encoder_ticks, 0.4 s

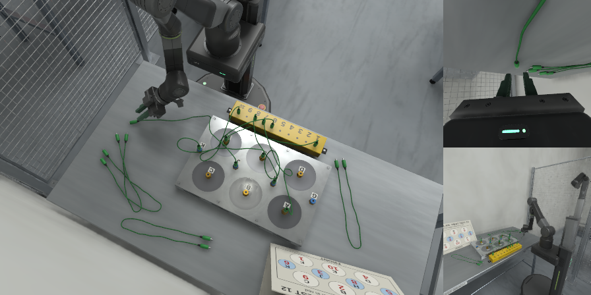R joints 11 51 123 -139 46 -5, 509 -146 55, 51 -58 -64, 75 66 0, 25. Torso joints 489. Base. Camera 909 418 1195, -34 -17 -93, -44 90 0
2176,2632,3447,463,2570,1993,25,489,0,0,2048

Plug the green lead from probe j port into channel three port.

2210,2688,3391,438,2564,1997,25,489,0,0,2048
